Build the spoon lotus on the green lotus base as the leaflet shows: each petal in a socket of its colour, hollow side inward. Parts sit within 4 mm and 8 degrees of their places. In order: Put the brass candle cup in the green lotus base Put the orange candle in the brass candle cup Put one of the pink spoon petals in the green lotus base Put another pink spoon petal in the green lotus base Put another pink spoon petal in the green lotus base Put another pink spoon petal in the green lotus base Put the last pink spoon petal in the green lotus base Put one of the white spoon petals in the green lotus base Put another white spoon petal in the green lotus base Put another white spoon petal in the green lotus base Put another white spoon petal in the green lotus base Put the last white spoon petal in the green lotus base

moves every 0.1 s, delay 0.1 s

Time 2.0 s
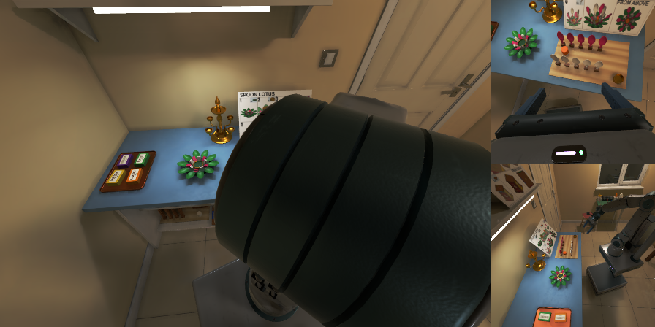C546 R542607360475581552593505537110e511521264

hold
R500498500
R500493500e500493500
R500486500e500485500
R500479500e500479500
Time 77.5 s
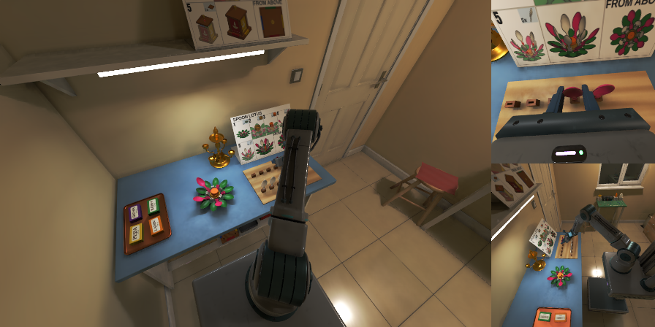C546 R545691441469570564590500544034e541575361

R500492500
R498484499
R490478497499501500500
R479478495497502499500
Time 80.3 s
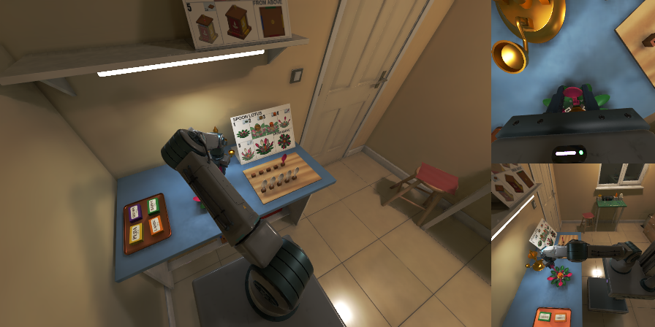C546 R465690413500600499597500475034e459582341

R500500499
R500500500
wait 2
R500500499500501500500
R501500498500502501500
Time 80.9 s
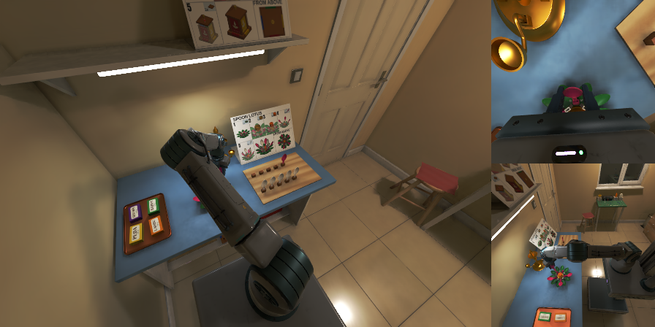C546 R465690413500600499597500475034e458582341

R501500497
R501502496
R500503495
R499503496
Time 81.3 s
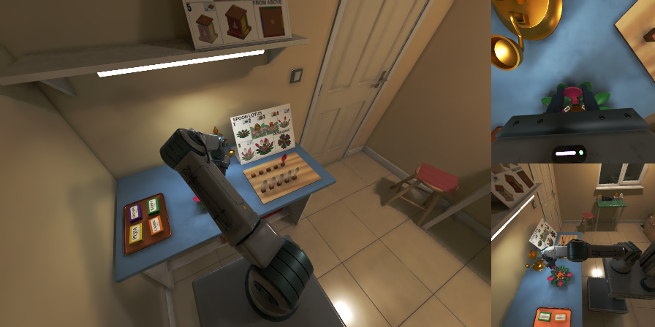C546 R465690412499600499596501473034e458581341

R500503496
R500504496
R500503496
R500503496
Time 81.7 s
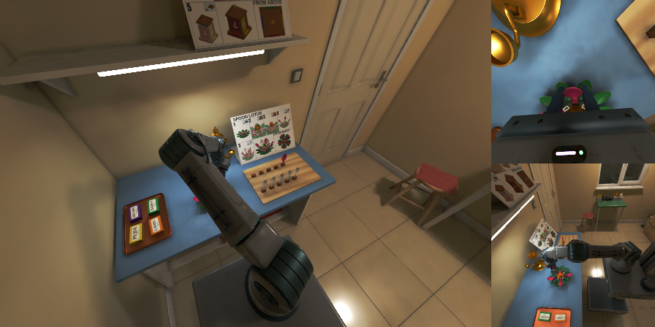C546 R465692410499600499596501473034e458581340

R500503496
R500504496
R500503497
R501502498
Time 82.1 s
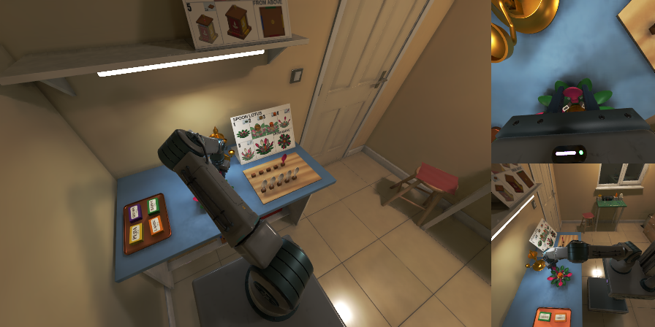C546 R464693409498600499596501473034e458581340

hold
hold
R501500500500500500514
R501500500500500500511
R500499500
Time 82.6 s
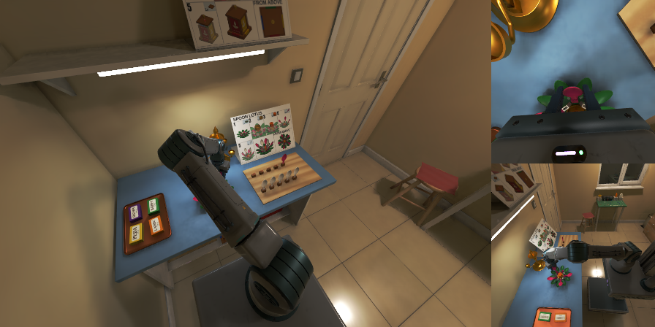C546 R465694408498600499596501473048e458581340

R500492500
R500483501
R508473502501499500500
R518468505502498499500
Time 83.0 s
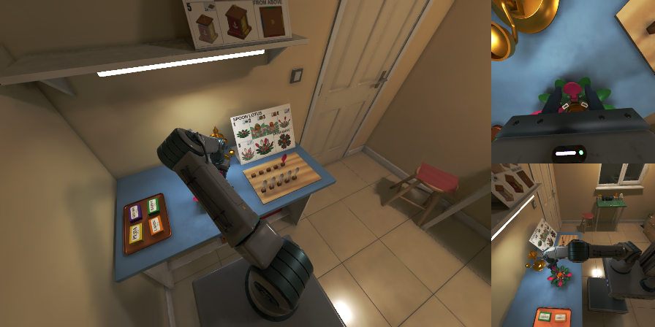C546 R465690408498600499596501473045e458579339

R532471509506495498500
R544479513509492498500
R550488515512489498500
R551494516513488498500
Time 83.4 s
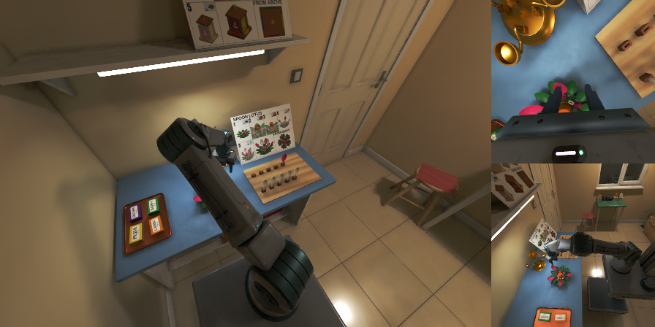C546 R476679412500600507598501480045e463570338

R550498515514487498500
R549499515515487498500e547475514
R548499514514488499500
R546499514513489500500
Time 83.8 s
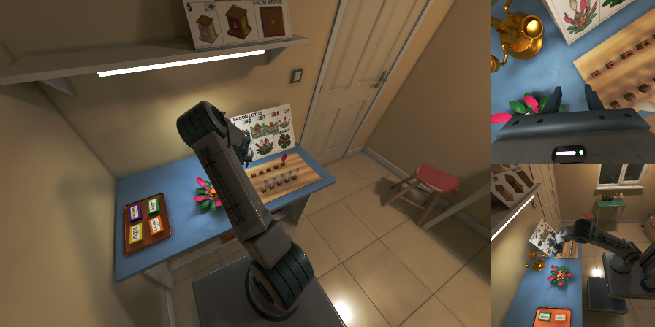C546 R497678418499597526600501498045e478561342

R542500513512490501500e574483515
R537500511511491501500e572489511
R534501509510491501500e564495508
R536502509510490502500e547502507
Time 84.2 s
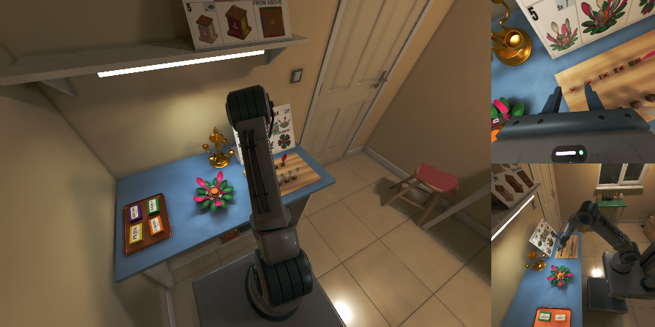C546 R514678424494591542599501512045e506554348

R542502513512489503500e531509510
R547502515514487503500e526515513
R549500515515487503500
R550501514514488504500
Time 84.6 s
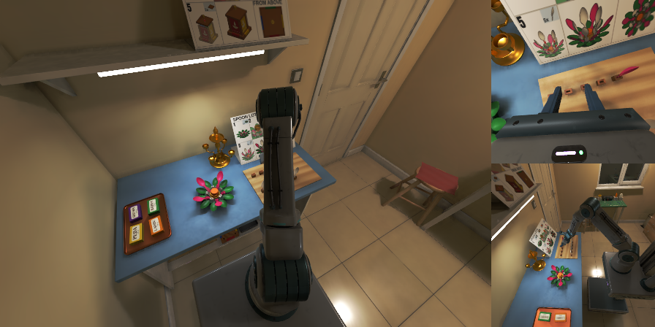C546 R531679428484582554596501527045e522557352

R550502515512489504500
R548505516509491504500
R543507515505495502500
R532509513502498501500
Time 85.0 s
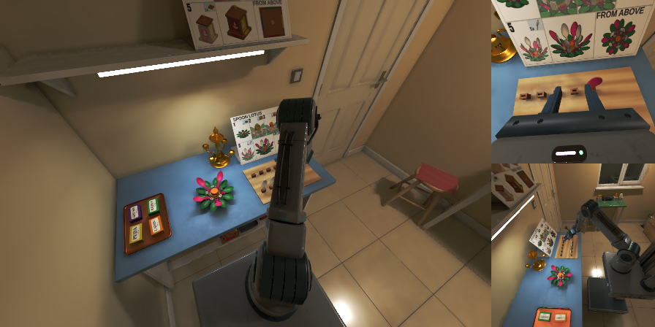C546 R551680434470571564591500542045e537566357

R516508511
R505507509
R500505506
R499503503
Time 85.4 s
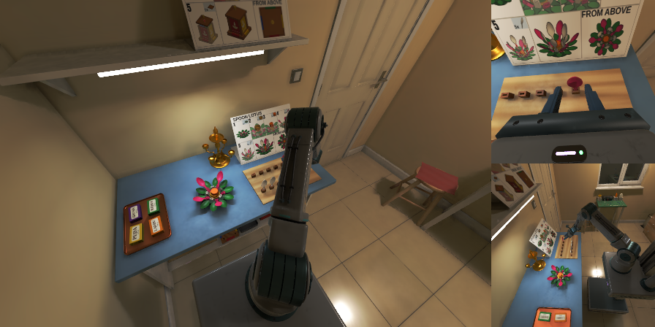C546 R560683439468570564590500544045e543573360

R499502501
hold
hold
hold
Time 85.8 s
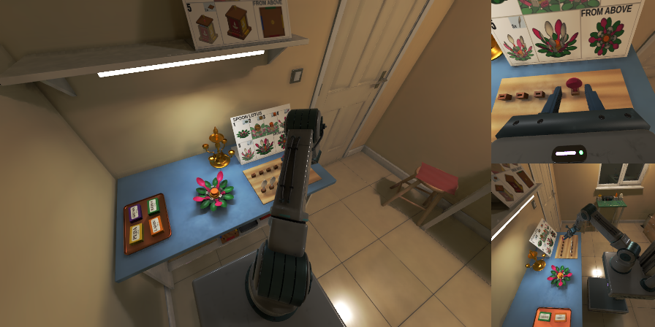C546 R560684440469570564590500544045e543574360

R499503505
R498508509
R496513512
R495514512
R495511510
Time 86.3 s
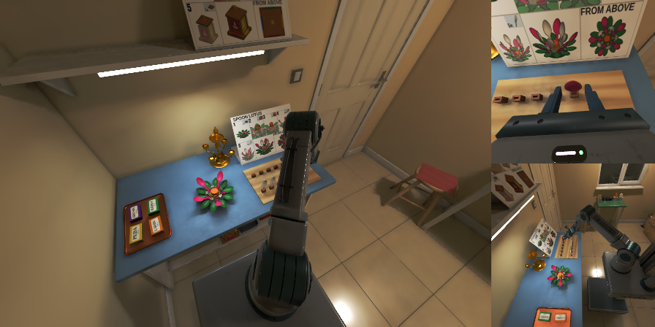C546 R559687443469570564590500544045e542578362

R496507507
R498503504
R499502502500500500460
R499501501500500500460
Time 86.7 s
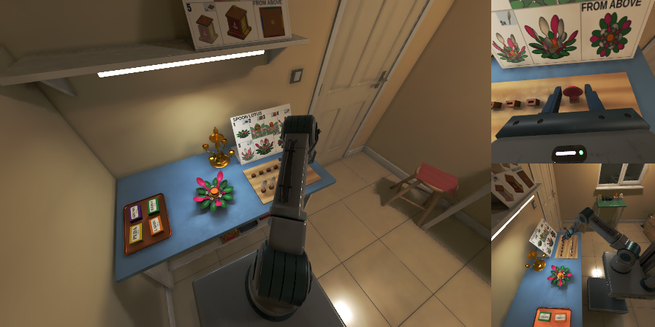C546 R557691446469570564590500544045e542582364

R499500500500500500464
R499500500
R499499500
R500491500
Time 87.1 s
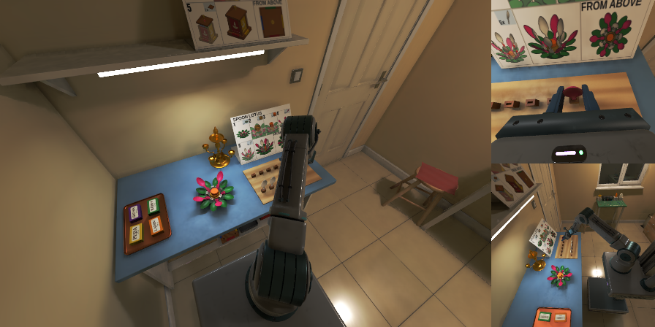C546 R557691447469570564590500543034e542582364

R499482500
R492477496500502500500
R484478490498506499500
R475484481494515498500
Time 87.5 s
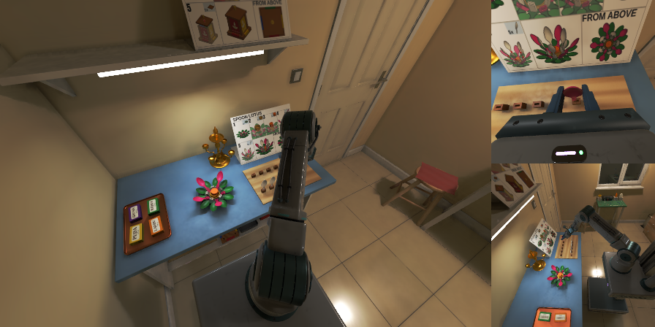C546 R555684446470570565591500542034e540577362

R469491474491523497500
R467497470488529497500
R470500469486532498500
R472503469485533500500
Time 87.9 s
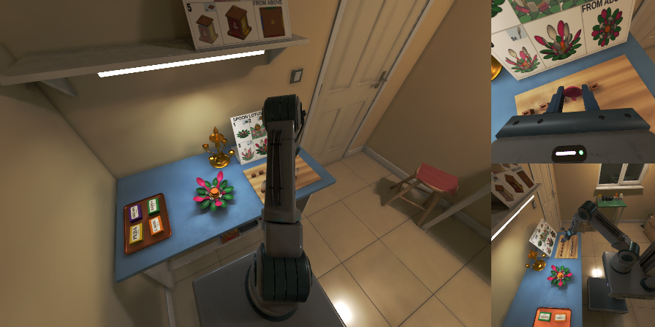C546 R543680435494579561600501509034e525563357

R472506469486533501500
R471506470486533502500
R470507469486534504500
R469505469487534506500
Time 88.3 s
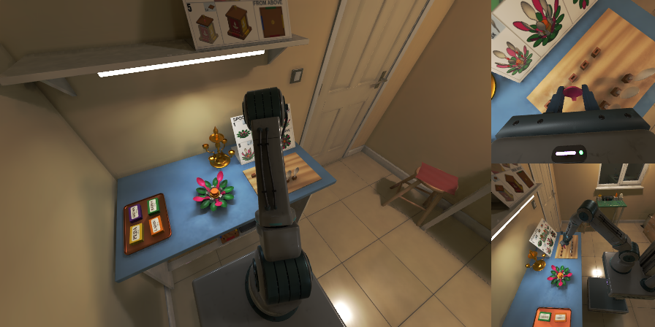C546 R532682423516589542593500463034e512557352

R467504468488533508500
R464502469489533509500e495497497
R464502470490533510500
R463503471492533511500
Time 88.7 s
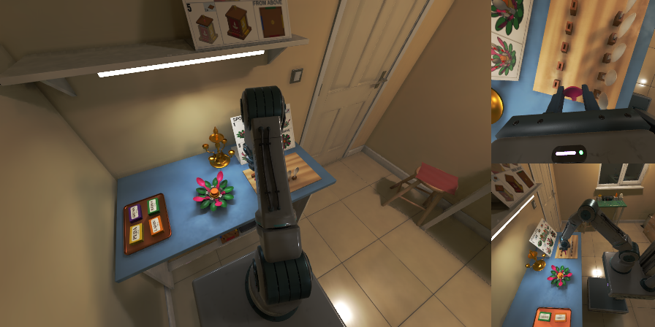C546 R518684410520596518566500425034e510555350

R463504472493533512500
R460504471494533513500
R459505471496531513500
R459507473498523510500
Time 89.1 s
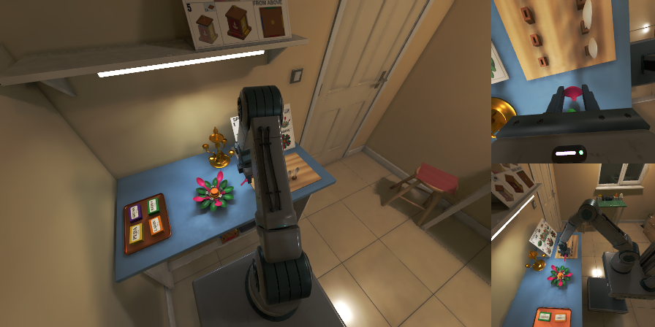C546 R502685398507600502524500403034e509554349

R461508477499515507500
R470508484499507503500
R480507491
R489505496
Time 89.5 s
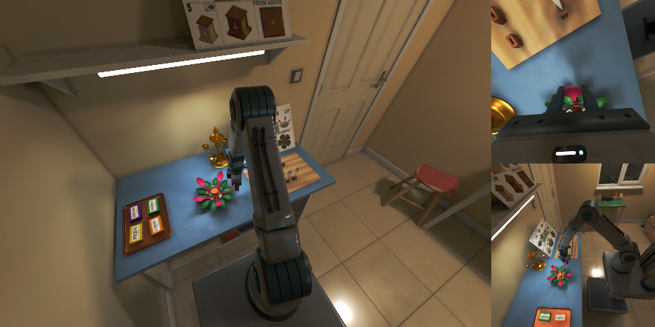C546 R488688389500600500506500400034e504553348

R494504499
hold
R499501500
R499500500
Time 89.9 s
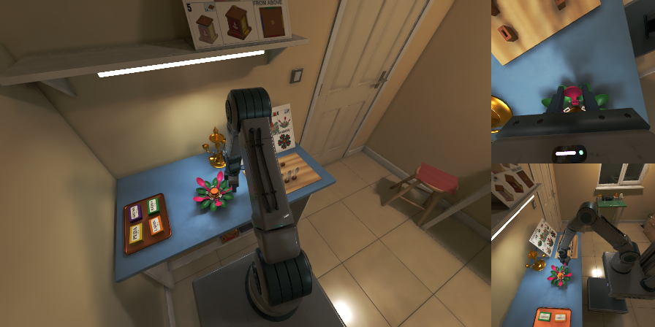C546 R486690389499600500506500400034e502555348

hold
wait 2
R500500500
R498500498
R497501498
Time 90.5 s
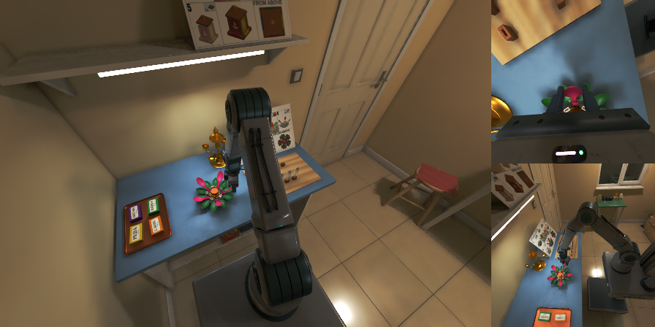C546 R485690389499600500506500400034e502555348

R496501499
R496503500
R496504499
R496504499
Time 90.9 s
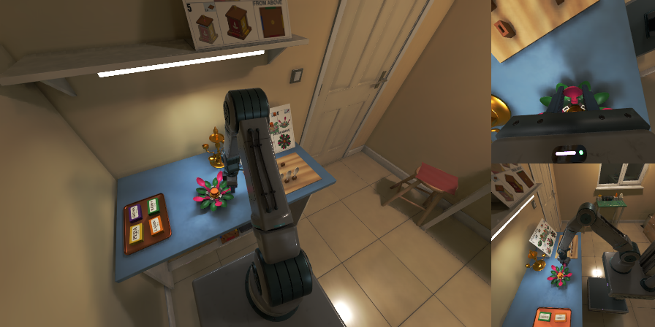C546 R484691388499600500506500400034e501555348

R496503499
R496504500
R496504500
R496504500
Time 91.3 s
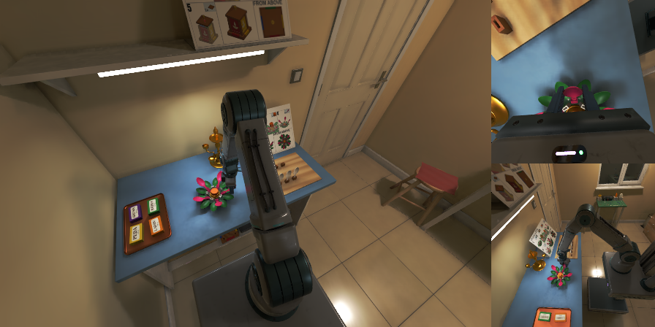C546 R482692388500600500506500400034e499556349

R496503500
R496503500
hold
hold
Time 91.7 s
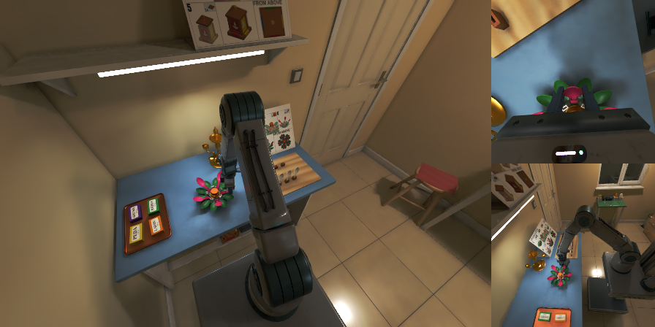C546 R481694388500600500506500400034e498558350

R500500500500500500514
R500500500500500500511
hold
hold
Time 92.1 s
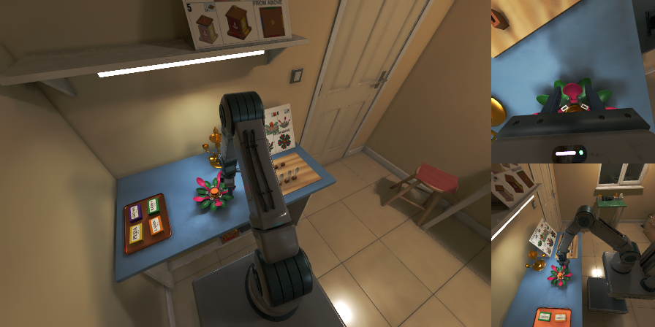C546 R481694388500600500506500400045e498558350

R500498500
R500491500
R501482500500499500500
R508476498500492497500
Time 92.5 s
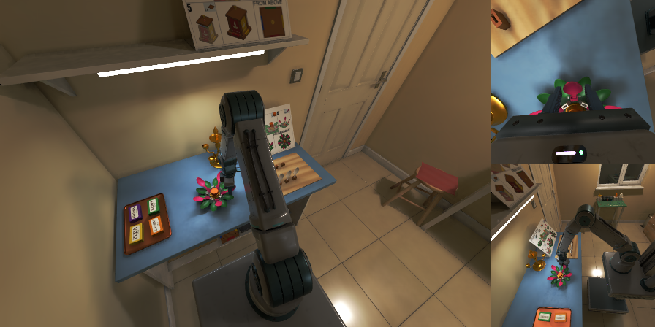C546 R481691388500600500506500400045e498557349

R516476497501484494500
R522482498502475491500
R526488500504470489500
R528493501505467488500
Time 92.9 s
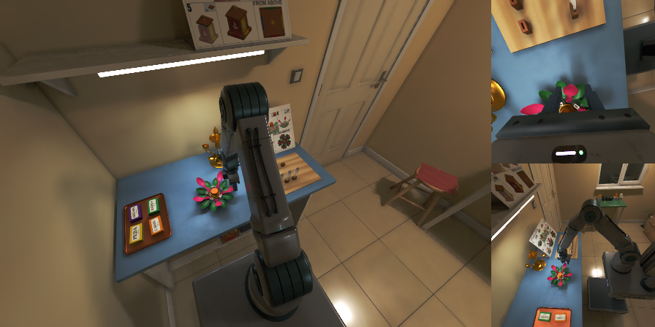C546 R487683388508600503532500405045e499550343

R528494501507467488500
R527495501508467489500
R526497501509467490500
R525499502510467492500
